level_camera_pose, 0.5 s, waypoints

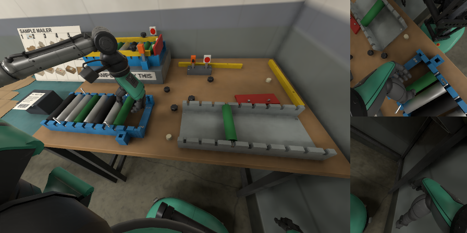R 327 647 -59, 0 100 0, 40 0 92, 96, tips 15 -12 123, 21 106 124, 4 106 125, -13 107 122, -28 104 102. L -202 329 329, -54 84 8, -83 -54 13, 34, tips 15 -23 124, 21 -72 126, 4 -72 126, -12 -72 122, -28 -68 109. Base. Head 24 42. Camera 1250, -5 77 63, 100 7 0
R582662235500600500540500592096t500500500i500500500m500500500r500500500l500500500 L450582332446584508417446513034t500500500i500500500m500500500r500500500l500500500 B500500500 E500500

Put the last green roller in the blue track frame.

L472573329448585508416447513034t500501501l500494500 E499500
